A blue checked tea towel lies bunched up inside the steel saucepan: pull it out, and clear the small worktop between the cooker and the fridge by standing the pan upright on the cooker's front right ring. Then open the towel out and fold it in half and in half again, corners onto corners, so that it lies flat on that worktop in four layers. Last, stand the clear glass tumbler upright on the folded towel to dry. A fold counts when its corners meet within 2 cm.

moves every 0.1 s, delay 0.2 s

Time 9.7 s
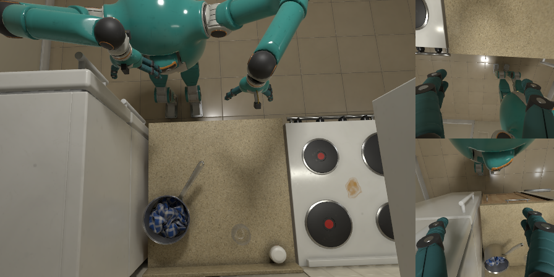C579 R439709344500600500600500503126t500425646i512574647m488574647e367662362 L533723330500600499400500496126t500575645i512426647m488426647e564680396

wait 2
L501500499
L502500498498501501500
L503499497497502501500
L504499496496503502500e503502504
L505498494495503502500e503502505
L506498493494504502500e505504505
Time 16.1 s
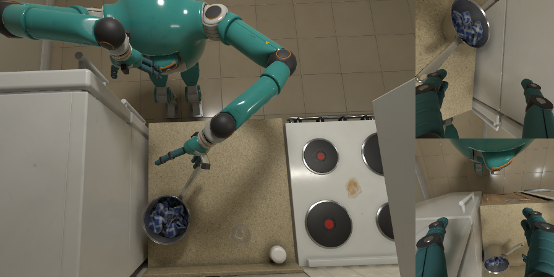C579 R439709344500600500600500503126t500425646i512574647m488574647e367662362 L473728272442571461423436499126t500575645i512426647m488426647e556703350

L511494491489505481500e491493496
L510493492491503482500
L509491493492502484500
L509492494493502486500
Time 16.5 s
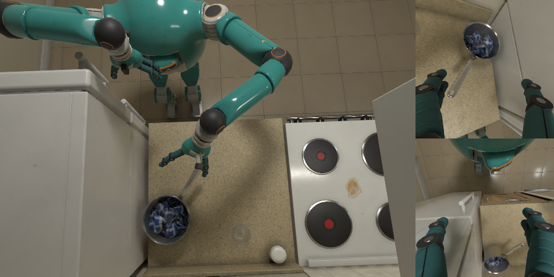C579 R439709344500600500600500503126t500425646i512574647m488574647e367662362 L478727268463579451407466515126t500575645i512426647m488426647e551699348

L508492494494502488500
L506493495495501490500
L505493496496501492500
L504495498497501494500
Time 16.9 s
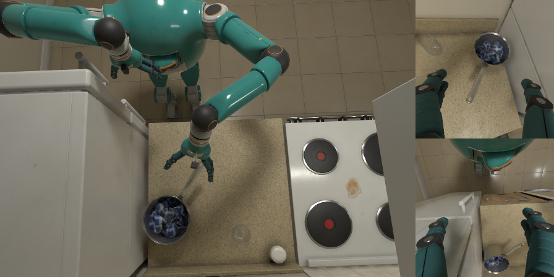C579 R438709344500600500600500503126t500425646i512574647m488574647e367662362 L483723265479580444403489521126t500575645i512426647m488426647e548695348

L503497499498500496500
L502499499499500498500
L500500499500500499500
hold
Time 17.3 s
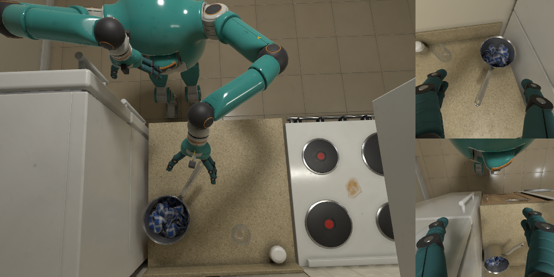C579 R439709344500600500600500503126t500425646i512574647m488574647e367662362 L485720264486579440402499522126t500575645i512426647m488426647e547693348

hold
L495505496t500498500i500502500m500502500
L490511490499501500500t500490500i500510500m500510500
L484519482t500488500i500512500m500512500
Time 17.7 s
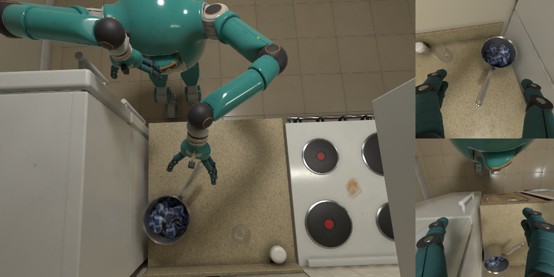C579 R438709344500600500600500503126t500425646i512574647m488574647e367662362 L485720264486579440402500522126t500575645i512426647m488426647e546693347

L479523477498501501500t500489500i500511500m500511500
L476527474t500492500i500511500m500511500
L476528473498500501500t500494500i500511500m500511500
L475529473497501501500t500495500i500511500m500511500
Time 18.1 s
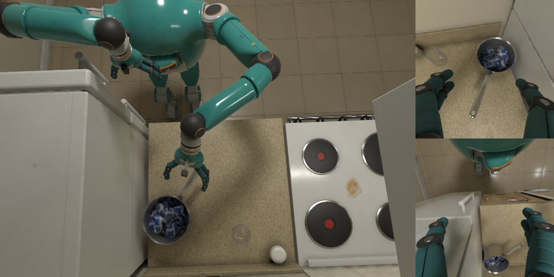C579 R439709344500600500600500503126t500425646i512574647m488574647e367662362 L477729255485578439403500524105t500562646i512439647m488440647e538698340

L474529473t500494500i500511500m500511500
L474529472497501501500t500493500i500511500m500511500
L475528473t500492500i500511500m500511500
L477526475498501500500t500492500i500512500m500512500
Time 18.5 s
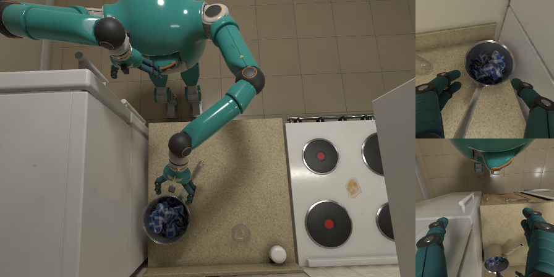C579 R439709344500600500600500503126t500425646i512574647m488574647e367662362 L467741244484576437403500525087t500556646i512451647m488451647e529704334

L480522479498501500500t500491500i500511500m500511500
L486517485498500501500t500491500i500505500m500505500
L491510490t500491500i500504500m500504500
L496504495499500500500t500489500
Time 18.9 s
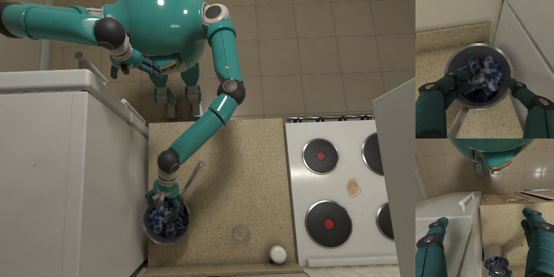C579 R438709344500600500600500503126t500425646i512574647m488574647e367662362 L456752233483575436403500526064t500546646i512465647m488465647e515712328

Lt500497499i500505499m500505499
Lt500489497i500511497m500511497
Lt500496499i500502499m500502499
L500502499t500489498i500505499m500505499
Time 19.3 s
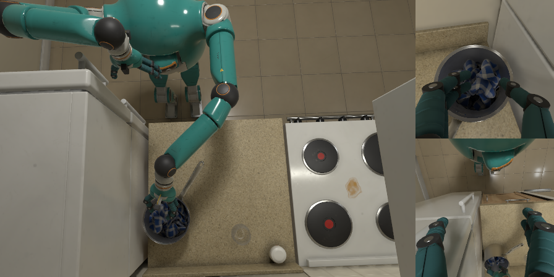C579 R439709344500600500600500503126t500425646i512574647m488574647e367662362 L454755231482574435403500526048t500535646i512470646m488470646e511715327

L499509496t500501501i500495501m500495501
L498518493t500503501
L497523490i500495501m500495501
L497525488
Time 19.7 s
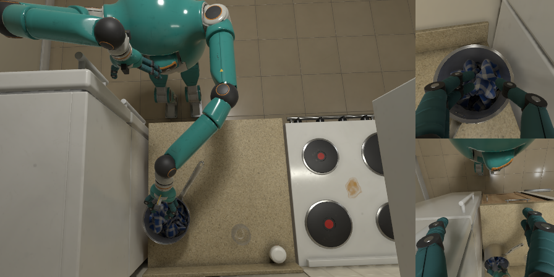C579 R439709344500600500600500503126t500425646i512574647m488574647e367662362 L454756230482574435403500526035t500527644i512474645m488474645e510716327

L497526489
L497525489
L498522490
L498518492
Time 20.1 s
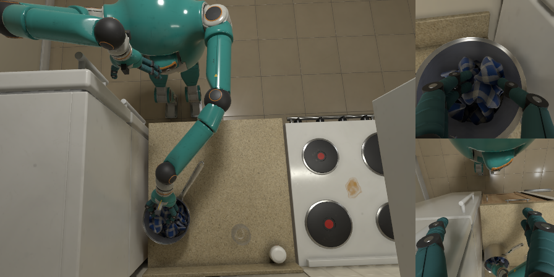C579 R439709344500600500600500503126t500425646i512574647m488574647e367662362 L453767225482574435403500526044t500531645i512470646m488470646e504723326

L497514497
hold
hold
hold
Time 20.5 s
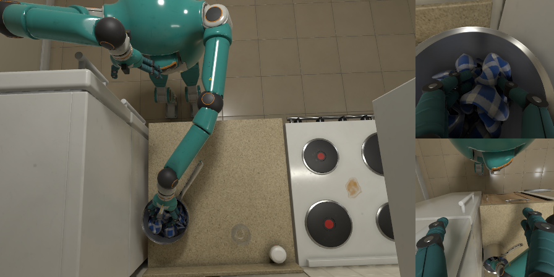C579 R439709344500600500600500503126t500425646i512574647m488574647e367662362 L452775222482574435403499526044t500531645i512470646m488470646e499729326

Lt500496500i500504500m500504500
hold
Lt500495500i500504500m500504500
Lt500496500i500504500m500504500
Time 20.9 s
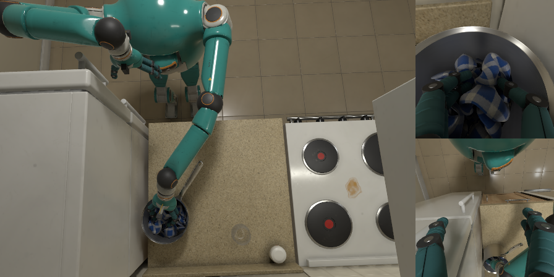C579 R439709344500600500600500503126t500425646i512574647m488574647e367662362 L452775222482574435403500526043t500530645i512470646m488470646e499729326

Lt500496500i500504500m500504500
Lt500496500i500504500m500504500
Lt500495500i500504500m500504500
Li500504500m500504500
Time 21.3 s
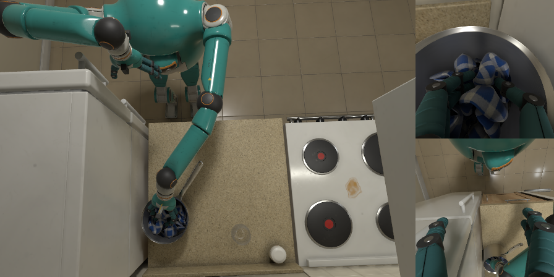C579 R439709344500600500600500503126t500425646i512574647m488574647e367662362 L452775222482574435403500526032t500525645i512476646m488475646e498729326

Lt500495500i500504500m500504500
Lt500495500i500504500m500504500
Lt500495500i500504500m500505500
Lt500495500i500504500m500505500
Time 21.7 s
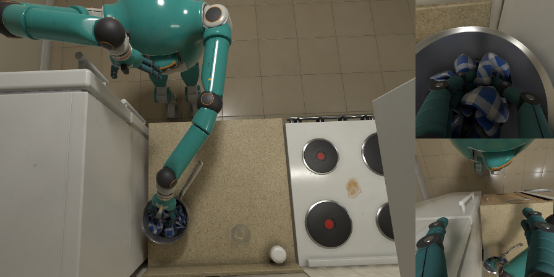C579 R439709344500600500600500503126t500425646i512574647m488574647e367662362 L452775222482574435403500526023t500520645i512480646m488479646e498729326

Lt500495500i500504500m500505500
Lt500495500i500504500m500505500
Lt500495500i500505500m500505500
Lt500494500i500505500m500505500
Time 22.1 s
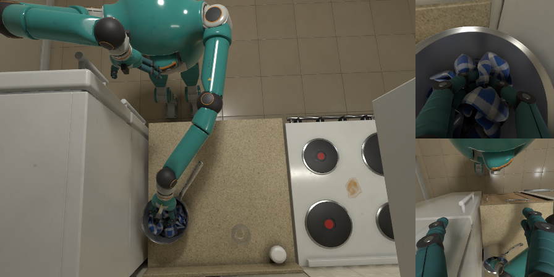C579 R439709344500600500600500503126t500425646i512574647m488574647e367662362 L452775222482574435403500526014t500515646i512484646m488484647e498729326

Lt500494500i500505500m500506500
Lt500493499i500505500m500506500
Lt500497499i500506500m500507499
Li500507499m500508499
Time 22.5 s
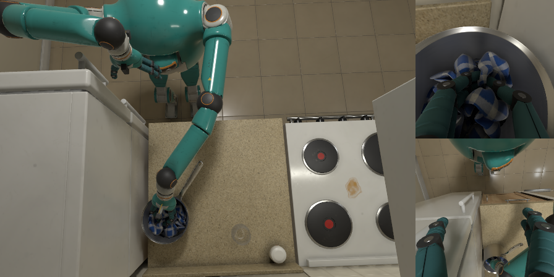C579 R439709344500600500600500503126t500425646i512574647m488574647e367662362 L452775222482574435403500526006t500511647i512488647m488488647e498729326

Li500508499m500508499
Li500508499m500508499
Li500508498m500508498
Lt500489496i500508496m500509496
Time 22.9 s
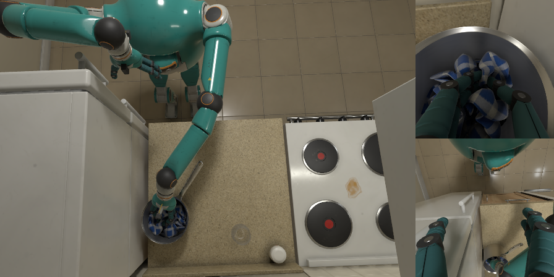C579 R439709344500600500600500503126t500425646i512574647m488574647e367662362 L452775222482574435403500526003t500512647i512491648m488492648e498729326

Lt500478489i500516492m500517491
Lt500468481i500523487m500524486
Lt500466479i500525486m500525485
hold
Lt500470481i500522487
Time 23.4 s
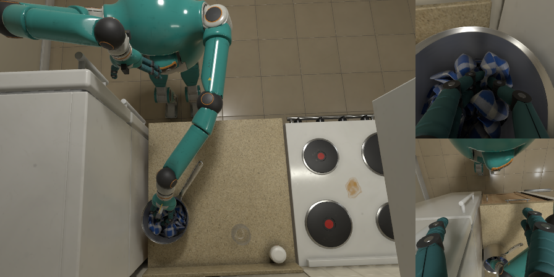C579 R439709344500600500600500503126t500425646i512574647m488574647e367662362 L452775222482574435403500526000t500511647i512494648m488495647e498729326

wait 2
L500488501499500500500
L501476503498500501500
L503464505498500501500
L504459506498500500500
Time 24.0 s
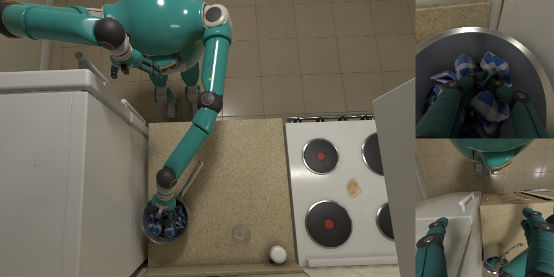C579 R438709344500600500600500503126t500425646i512574647m488574647e367662362 L452773222482573434403500526000t500509646i512496647m488495647e499728326

L503456506498500500500
L503456505498500501500
L504453505496500502500
L505451505493500502500
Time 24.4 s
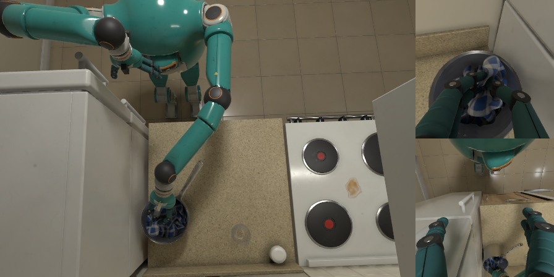C579 R439709344500600500600500503126t500425646i512574647m488574647e367662362 L453756224482571432403500526000t500508646i512496647m488495647e505718326

L505449504491499502500
L505448503491499502500
L505448503490499502500
L506449503490499503500
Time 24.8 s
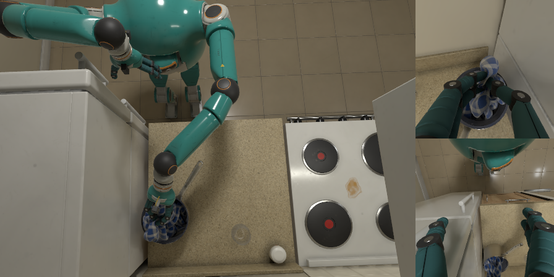C579 R439709344500600500600500503126t500425646i512574647m488574647e367662362 L455734226480563425403500525000t500508646i512496647m488495647e512708329

L506448503490500503500
L506448503490500502500
L506448503490499502500
L507448504490499503500
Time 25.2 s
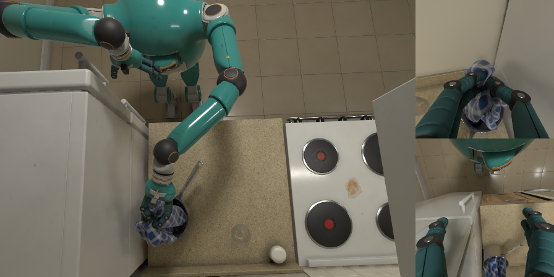C579 R439709344500600500600500503126t500425646i512574647m488574647e367662362 L458711228479550416403500524000t500508646i512496646m488495647e516699333

L512450506490499503500
L519453508490499502500e515482513
L525456511494497501500
L530459514498495499500
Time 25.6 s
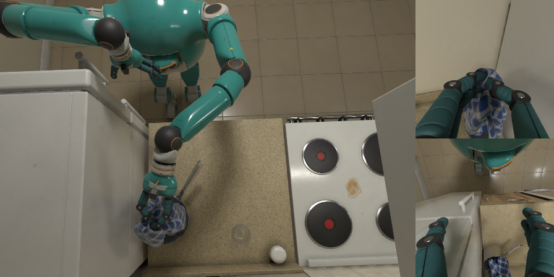C579 R438709344500600500600500503126t500425646i512574647m488574647e367662362 L461688229479536409403500523000t500508646i512497646m488495647e519692336

L534465516499494498500
L539469517500493499500
L541472517500494499500
L541473518500494498500
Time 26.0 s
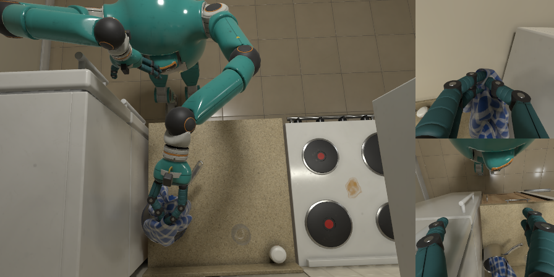C579 R438709344500600500600500503126t500425646i512574647m488574647e367662362 L474669235485531406401502516000t500508646i512497646m488495647e525684343

L541473518500494498500
L541472518500494498500
L542473518500494498500
L542473518500494499500
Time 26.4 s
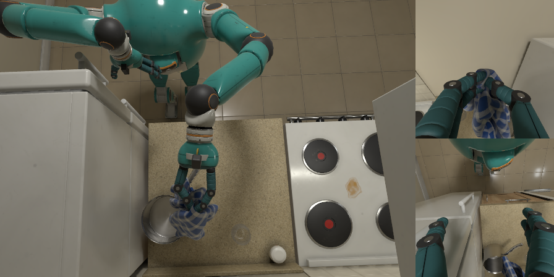C579 R439709344500600500600500503126t500425646i512574647m488574647e367662362 L493657243494531405400504507000t500508646i512497646m488495647e533679350

L541473517500494499500
L540473517500494498500
L537476516500494498500
L532479514500495499500
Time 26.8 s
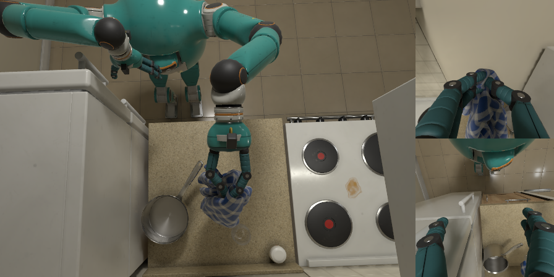C579 R439709344500600500600500503126t500425646i512574647m488574647e367662362 L512645251503531405400506498000t500508646i512497646m488495647e538676356

L522485509500497499500
L513491505500498499500
L505496502
L501499501
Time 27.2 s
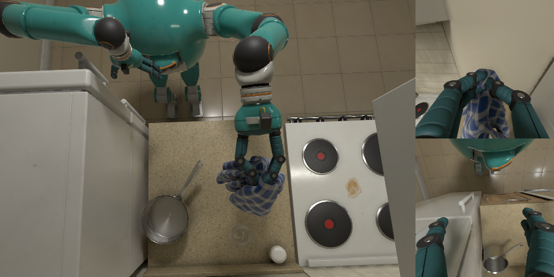C579 R439709344500600500600500503126t500425646i512574647m488574647e367662362 L526637257510531406401508492000t500508646i512497646m488495647e539673360

hold
hold
hold
hold
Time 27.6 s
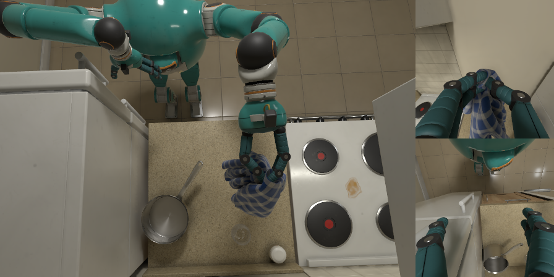C579 R439709344500600500600500503126t500425646i512574647m488574647e367662362 L527636258511531406401508491000t500508646i512497646m488495647e539673360

hold
hold
hold
hold
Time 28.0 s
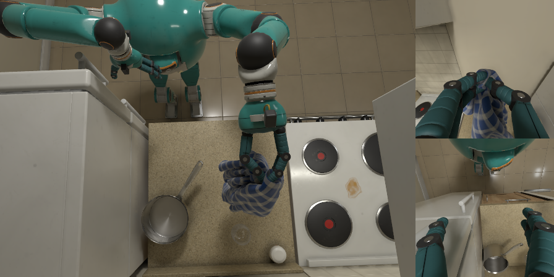C579 R439709344500600500600500503126t500425646i512574647m488574647e367662362 L527636258511531406401508491000t500508646i512497646m488495647e539673360

hold
hold
hold
hold
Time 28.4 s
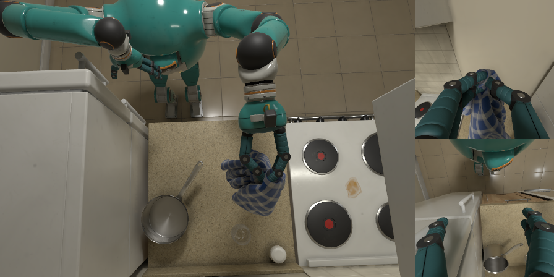C579 R439709344500600500600500503126t500425646i512574647m488574647e367662362 L527636258511531406401508491000t500508646i512497646m488495647e539673360

hold
hold
hold
hold
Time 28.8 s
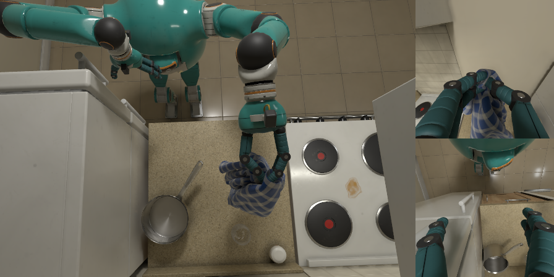C579 R439709344500600500600500503126t500425646i512574647m488574647e367662362 L527636258511531406401508491000t500508646i512497646m488495647e539673360

hold
hold
hold
hold
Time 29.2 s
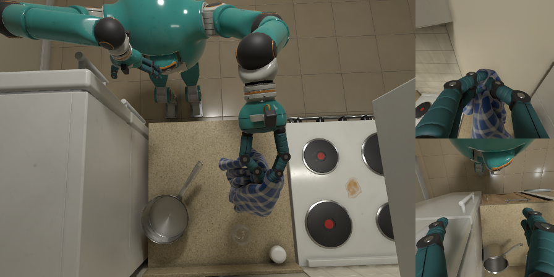C579 R439709344500600500600500503126t500425646i512574647m488574647e367662362 L527636258511531406401508491000t500508646i512497646m488495647e539673360

hold
hold
hold
hold
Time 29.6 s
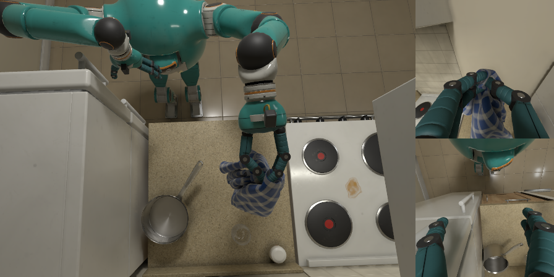C579 R439709344500600500600500503126t500425646i512574647m488574647e367662362 L527636258511531406401508491000t500508646i512497646m488495647e539673360

hold
hold
hold
hold
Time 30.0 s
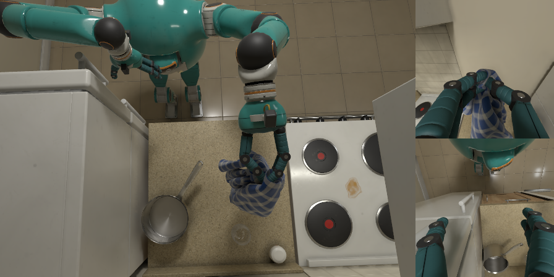C579 R439709344500600500600500503126t500425646i512574647m488574647e367662362 L527636258511531406401508491000t500508646i512497646m488495647e539673360

hold
hold
hold
hold
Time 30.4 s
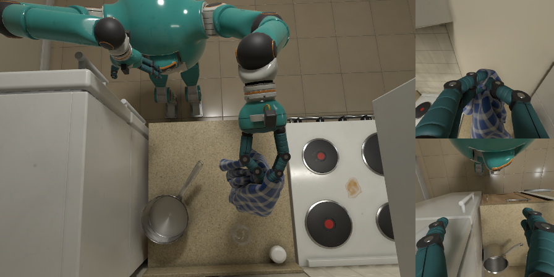C579 R439709344500600500600500503126t500425646i512574647m488574647e367662362 L527636258511531406401508491000t500508646i512497646m488495647e539673360

hold
hold
hold
hold
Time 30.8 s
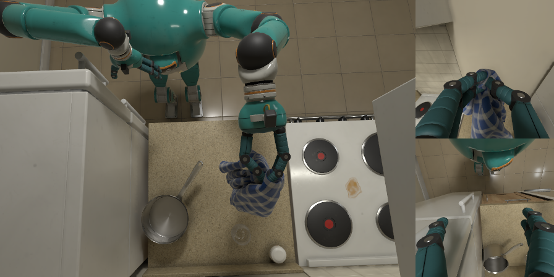C579 R439709344500600500600500503126t500425646i512574647m488574647e367662362 L527636258511531406401508491000t500508646i512497646m488495647e539673360

hold
hold
hold
hold
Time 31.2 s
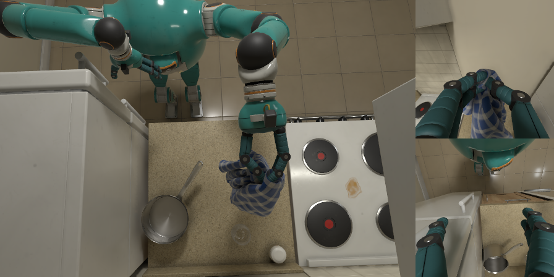C579 R439709344500600500600500503126t500425646i512574647m488574647e367662362 L527636258511531406401508491000t500508646i512497646m488495647e539673360

hold
hold
hold
hold
hold
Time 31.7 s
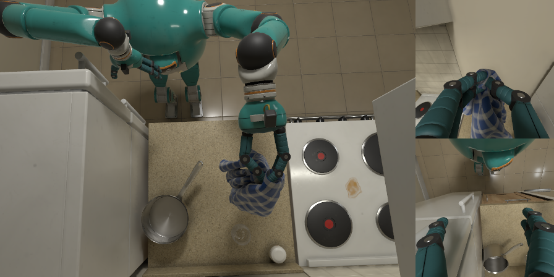C579 R439709344500600500600500503126t500425646i512574647m488574647e367662362 L527636258511531406401508491000t500508646i512497646m488495647e539673360

hold
hold
L500501509500501501500
L500503520501502503500
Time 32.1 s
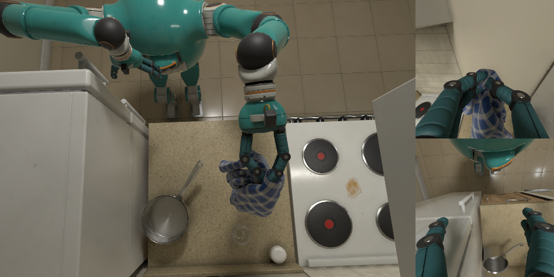C579 R439709344500600500600500503126t500425646i512574647m488574647e367662362 L527636258511531406401508491000t500508646i512497646m488495647e539673360

L501504533501503505500
L500506543501504507500
L499508549502505507500e533508529
L499509551503506508500e531511526
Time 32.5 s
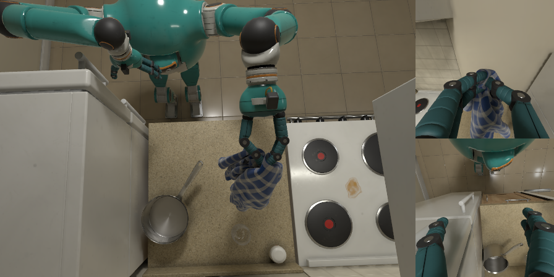C579 R439709344500600500600500503126t500425646i512574647m488574647e367662362 L527637268506532406400503494000t500508646i512497646m488495647e547674365

L499509553503506508500e528515522
L499509553503506508500e525515522
L499510552503505508500e522517519
L499508552503505508500
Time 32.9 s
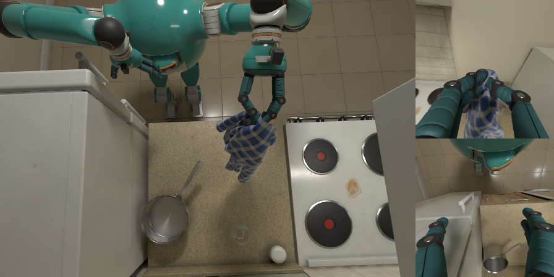C579 R439709344500600500600500503126t500425646i512574647m488574647e367662362 L526641291495535406400492502000t500508646i512497646m488495647e561679376

L499509552503506508500
L499509552503506508500
L499509552503506508500
L499510552503506507500
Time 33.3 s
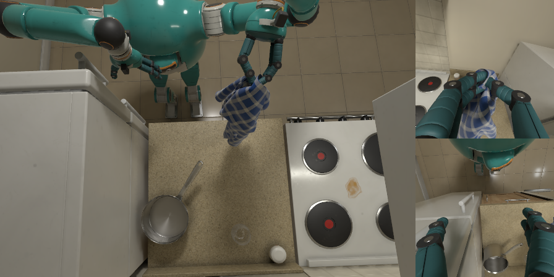C579 R439709344500600500600500503126t500425646i512574647m488574647e367662362 L525645314483536408403479510000t500508646i512497646m488495647e570686386

L499515549504505507500
L499523542505505506500
L499535526509503501500
L500546511513500496500
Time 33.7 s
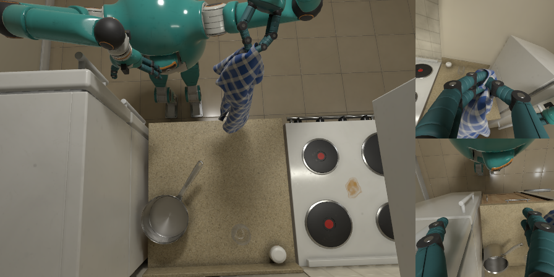C579 R439709344500600500600500503126t500425646i512574647m488574647e367662362 L525652336472538412407468516000t500508646i512497646m488495647e577693396

L499551502514499493500
L499551498514499493500
L500549491514499493500
L500544481513499493500
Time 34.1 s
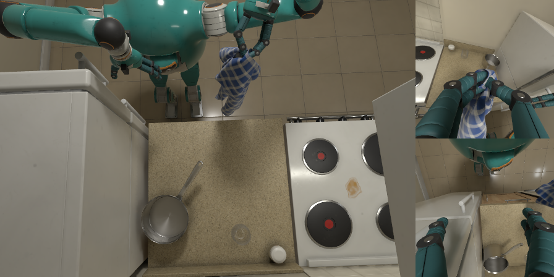C579 R438709344500600500600500503126t500425646i512574647m488574647e367662362 L524672341474554420405472511000t500508646i512497646m488495647e581700403

L500533467511499494500
L500522455509499494500
L499517449508498494500
L499515449507498495500
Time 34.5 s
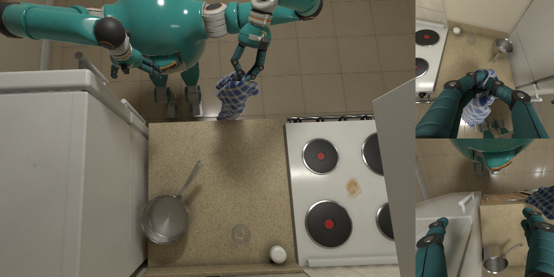C579 R439709344500600500600500503126t500425646i512574647m488574647e367662362 L525690331482570431402480505000t500508645i512496646m488495647e581702402

L500515449506498495500e487488466
L500514449506499494500
L499512449505499495500
L499512447505498496500t500471482
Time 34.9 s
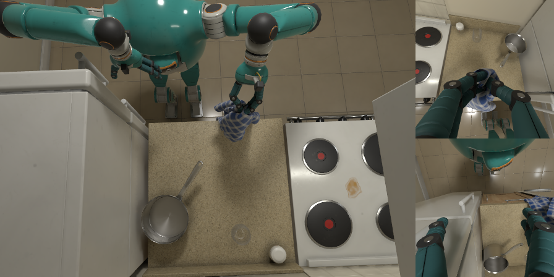C579 R439709344500600500600500503126t500425646i512574647m488574647e367662362 L525697308490579439401488501000t500508645i512496646m488495647e576696386

L499509447503499497500
L499508448502499497500e477496467
L499507448501499497500e474495468
L498506448500499497500
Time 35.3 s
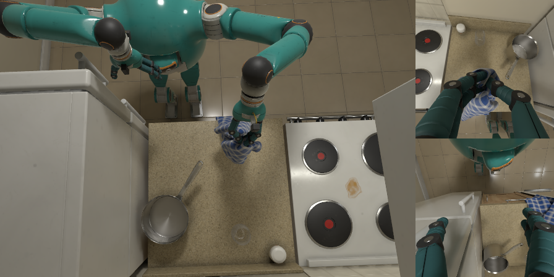C579 R439709344500600500600500503126t500425646i512574647m488574647e367662362 L524702285495584445400493499000t500508645i512496646m488495647e567694369

L498508448501499498500
L498513450501499498500
L498523463501500499500
L497533476501500500500
